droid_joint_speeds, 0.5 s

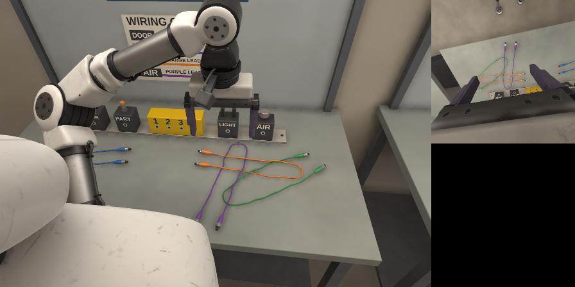R joints -30 121 51 102 47 115 87, 521 -192 370, 0 0 -100, 0 100 0, 110. Torso joints 555. Base. Camera 78 -231 762, 71 9 -70, 9 -100 -3

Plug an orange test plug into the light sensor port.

[0.00, 0.00, 0.00, 0.00, 0.00, 0.00, 0.00, 0.00, 0.000, 0.056, 0.084, -0.071]
